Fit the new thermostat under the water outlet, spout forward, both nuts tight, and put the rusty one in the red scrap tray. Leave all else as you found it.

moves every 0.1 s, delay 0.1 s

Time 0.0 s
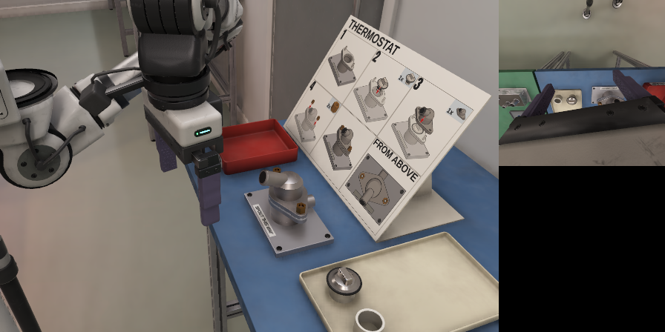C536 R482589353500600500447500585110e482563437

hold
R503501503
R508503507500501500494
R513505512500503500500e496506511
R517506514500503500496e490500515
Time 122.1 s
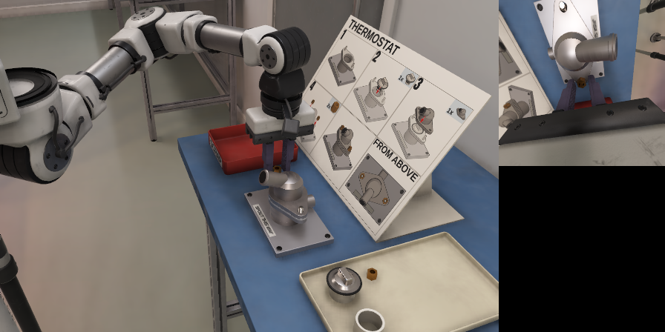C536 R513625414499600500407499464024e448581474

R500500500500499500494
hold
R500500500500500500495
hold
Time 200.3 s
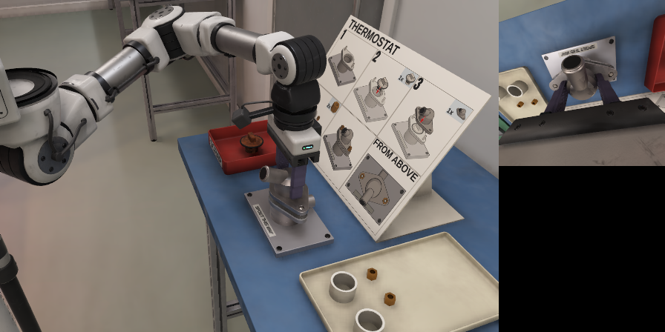C536 R518624401499600500466500594052e459579468

R500501500
R500501500
R500501500
R500501500
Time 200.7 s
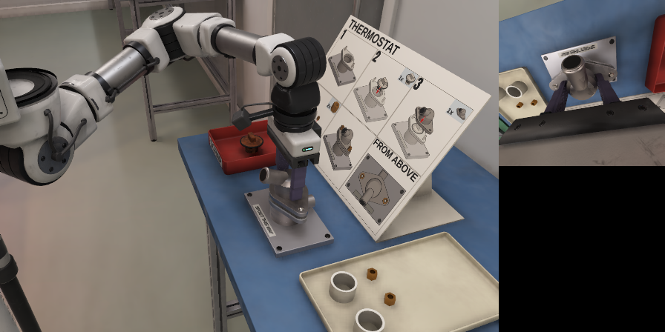C536 R518625401499600500466500594052e459579468

R500501500
R500501500
R500501500
R500501500
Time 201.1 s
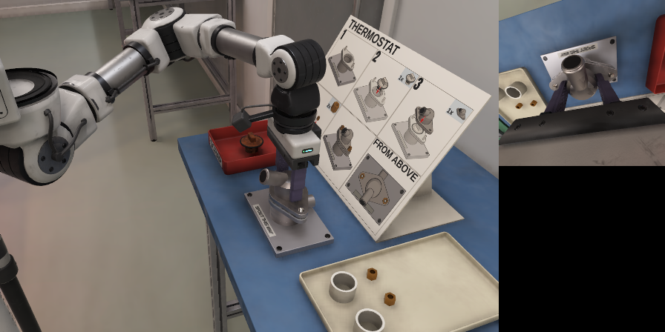C536 R518625401499600500466500594052e459579468

R500501500
R500501500
R500502500
R500503500
R500500500
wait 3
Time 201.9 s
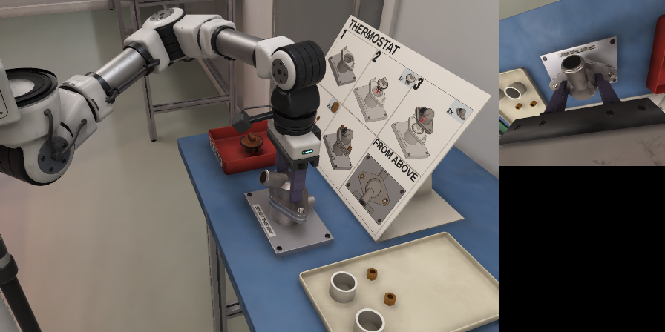C536 R518626401500600500466500594052e459580468

hold
hold
R500500500500500500514
R500500500500500500512
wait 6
R500493500
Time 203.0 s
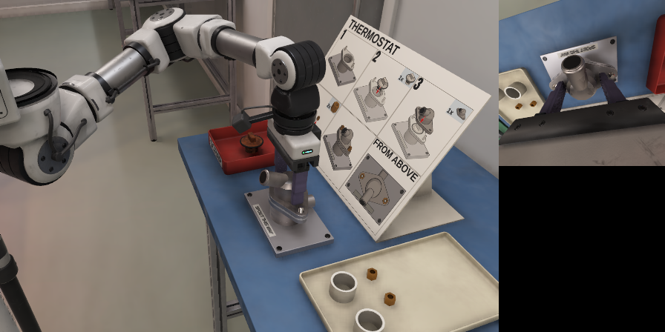C536 R518626401500600500466500594064e459580468

R500485500
R500481500
R499481499
R500482499
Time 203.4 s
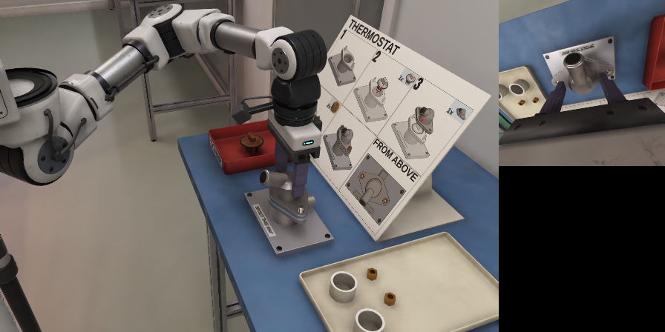C536 R518621401500600500466500594064e459577468

R501484499500499500500
R505486495500495500500
R509489491500490500496
R511492488500486500500
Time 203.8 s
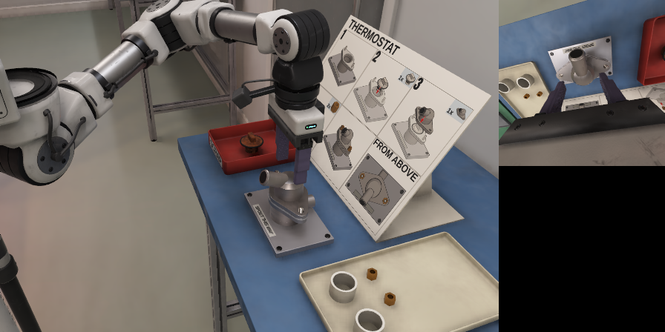C536 R519613399500600500461500592064e461572465

R512495487500484500493
R512497488500485500500
R511499489500485499492
R510501490500485499500
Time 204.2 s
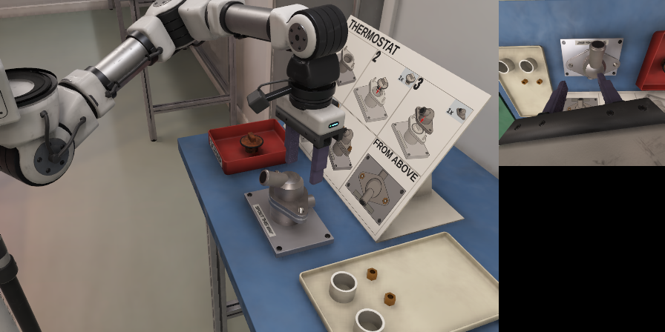C536 R523611395499600500444500583057e464569461

R510501489500484500497
R511501489500484500500
R511502489500483500497
R510503489500483500500
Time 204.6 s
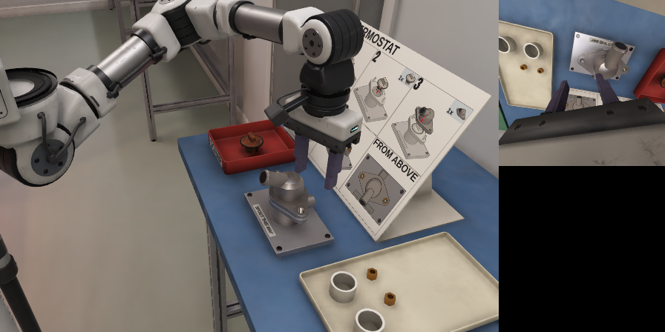C536 R528612390500600500424500565048e469566455

R510503488500483500496
R510503488500483499500
R510503489500482499496
R509504489500482500500
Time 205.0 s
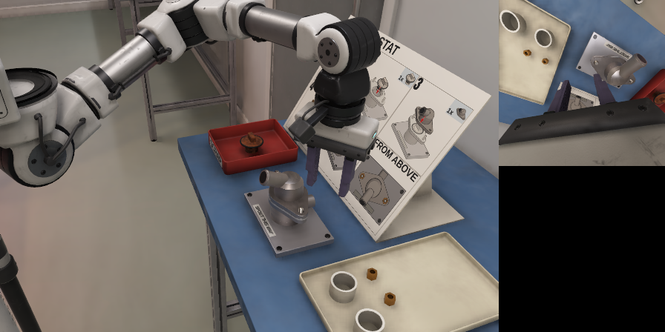C536 R533613385500600500410500544040e473564451

R510504489500482500497e510502490
R510504489500482500500e510504491
R509505490500482500497
R508505490500483500500
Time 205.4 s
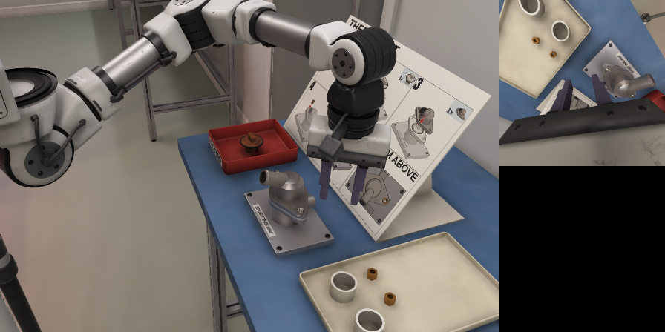C536 R537615380499600500402499518034e477565446

R509506490500483499500e509505492
R509506490500482499500e509506492
R508506491500482500496
R508505491500483500500
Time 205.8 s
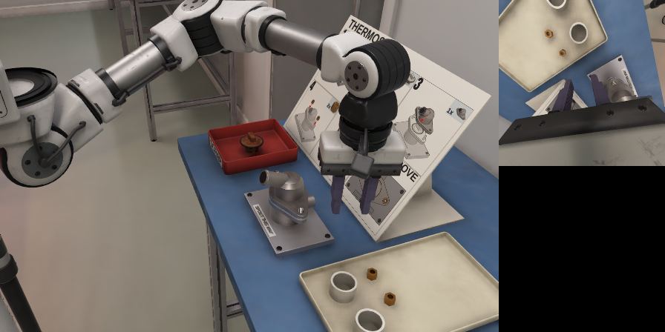C536 R541617376500600500400500492030e481566442

R508506491500484500500
R508508492500484499500
R507510493500484499497
R506511493500484500500
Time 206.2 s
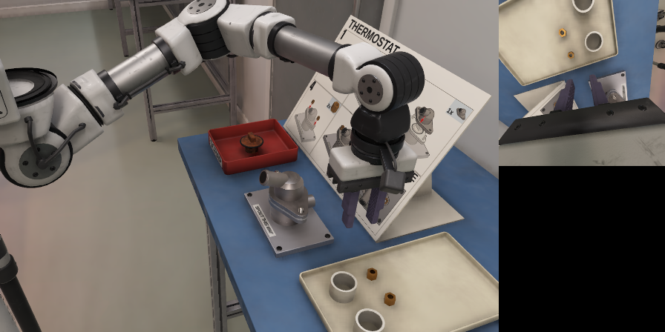C536 R544620373500600500405500468027e483566439

R506513493499485500500
R506514493499486500500
R506514494500486500500
R505514494500487500500
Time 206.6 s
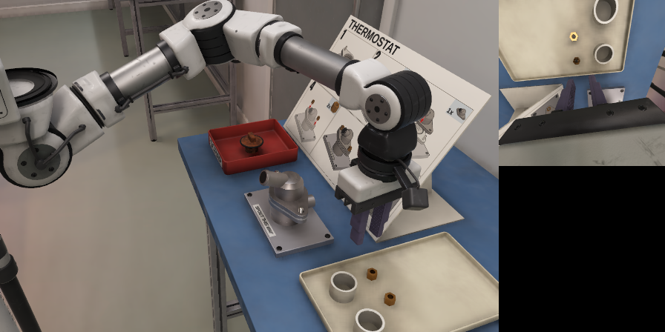C536 R547626370500600500414500448027e486568436

R505514495500488499497
R504514496500489499497
R504512496500489500497
R504512496500490500500
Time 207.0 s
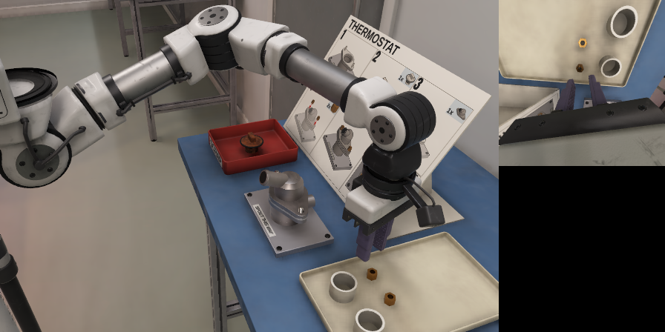C536 R548631368500600500423500436025e487569435

R503511496500491500500
R503510497500492500500
R503508498500494500500
R501505499500496500500
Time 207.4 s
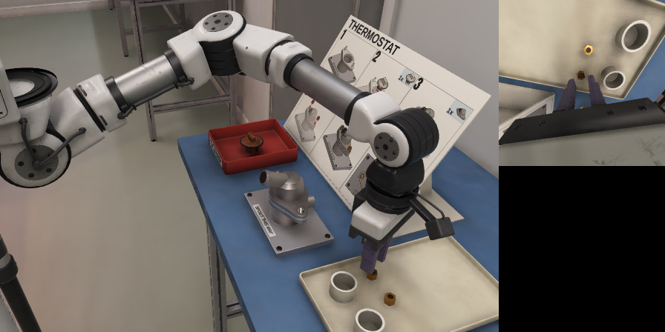C536 R550636367500600500434500425024e489571433

R500501499
hold
hold
R500500500
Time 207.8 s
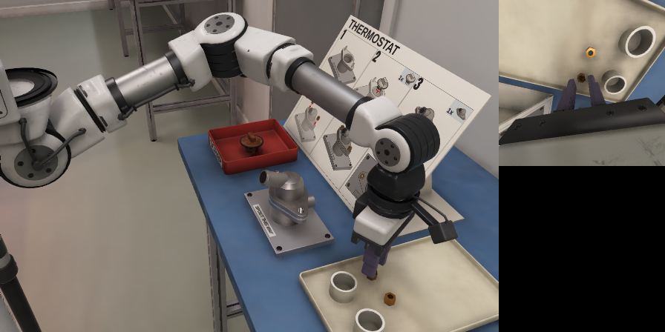C536 R550637366500600500436500423024e489571432

R500502500
R500505500
R500506500
R500506501500500500497
R500506501
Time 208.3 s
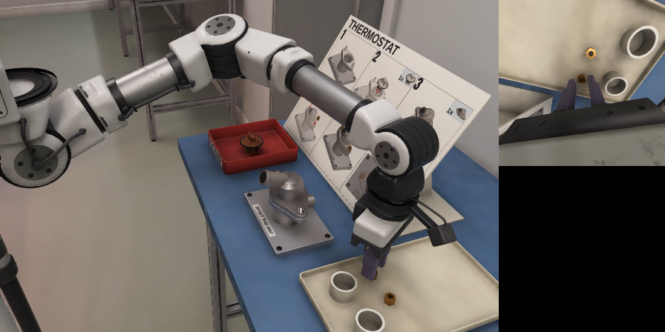C536 R550638366500600500436500423024e489572433

R500506500
R500506500
R500505500
hold
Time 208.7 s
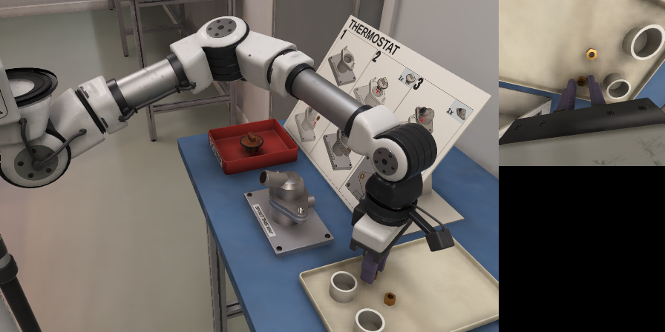C536 R550641366500600500436500423024e490574433

R500501500
hold
hold
hold
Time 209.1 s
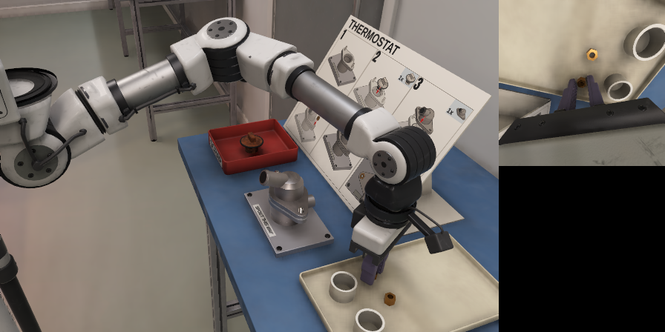C536 R550642366500600500436500423021e490574433

hold
R500500500500500500479
hold
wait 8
R500495500
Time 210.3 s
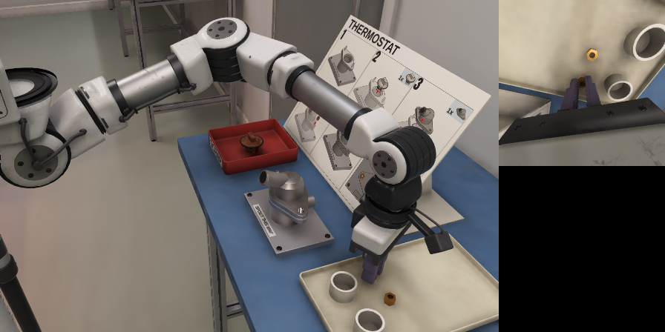C536 R550642366500600500436500423014e490574433

R500490500500499500500
R500486500500498499500
R500485500500497500500
R500485500500496500500
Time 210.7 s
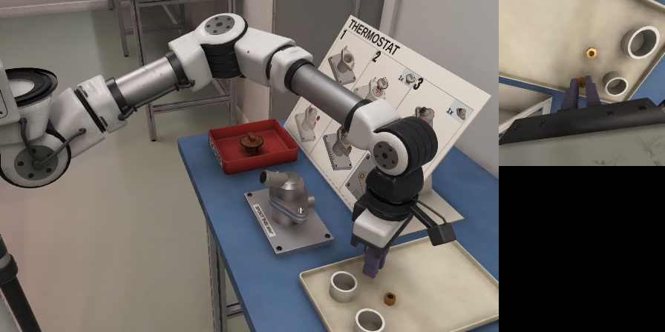C536 R550636366500600500438500422014e489571433

R499485500500495500500
R497485502500494500500
R495485504500492500500e496498506
R492485507500489500500e495501510
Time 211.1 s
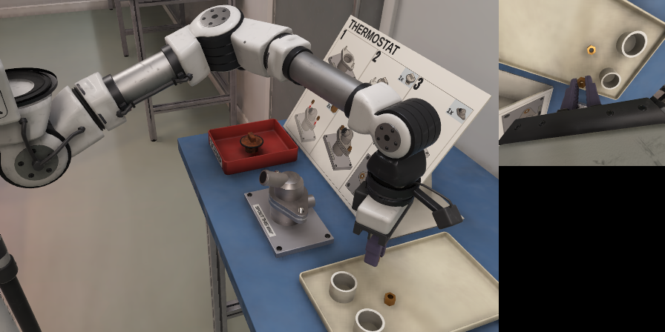C536 R549631367500600500444500417014e488568433

R489485509500487500500e493499512
R487486510500485500500e492500514
R485487512500484501500e491502516
R484489513500484501500e489499516
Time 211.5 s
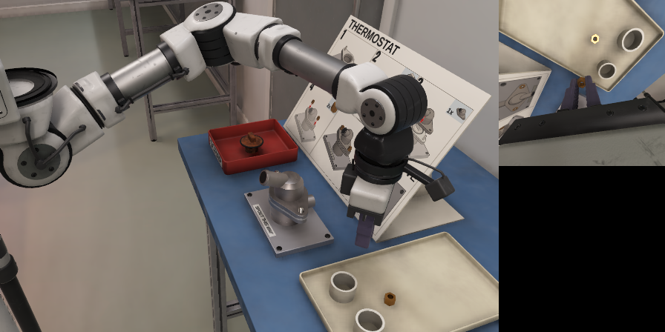C536 R544624371501600500464500407014e484569440

R483490513500484500500e487494515
R484492512500484500500e486492514
R485494512500485500500e489500515
R485495512500485501500e491507516
